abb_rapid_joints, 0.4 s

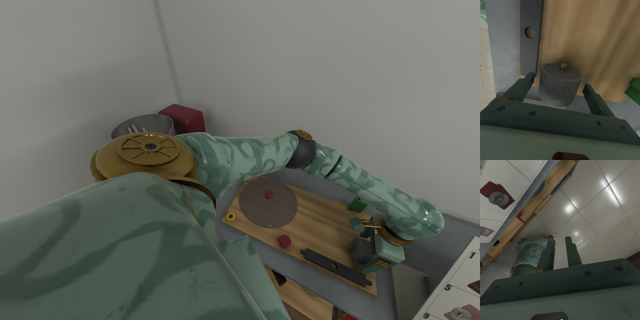R joints 43 38 -19 94 160 156 -53, 498 -361 145, 0 0 -100, 10 -100 0, 22. L joints 81 15 -95 72 104 -90 34, 528 71 57, 0 0 -100, 79 61 0, 95. Torso joints 317. Base. Head 64 43. Camera 110 74 598, 32 66 -68, 90 -44 0
T_ROB_R: MoveAbsJ [43.2,38.1,-18.5,93.8,160.3,155.6,-53.4], vmax, fine, tool0;
T_ROB_R: g_MoveTo 21.9;
T_ROB_L: MoveAbsJ [80.6,15.3,-95.3,72.5,103.5,-90.3,33.9], vmax, fine, tool0;
T_ROB_L: g_MoveTo 95.0;
Set_torso [317.3];
Set_base [0.0,0.0,0.0];
Set_head [64.1,43.1];

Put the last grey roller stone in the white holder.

T_ROB_L: MoveAbsJ [79.9,15.2,-95.4,71.9,102.5,-89.5,33.5], vmax, fine, tool0;
Set_base [0.0,-0.1,0.0];
